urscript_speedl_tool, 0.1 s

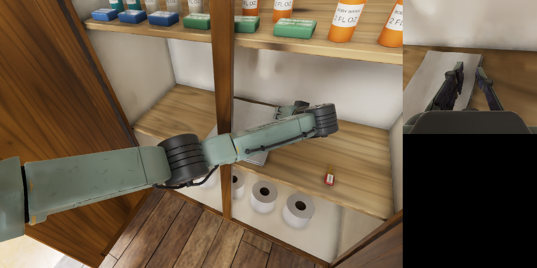R 247 522 585, -7 60 80, 94 31 -16, 28. Camera 563, -7 71 70, 99 10 0

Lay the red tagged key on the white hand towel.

speedl(in_tool([0.014, -0.012, -0.089, -0.06, -0.04, -0.05]), a=5)
rq_move(175)
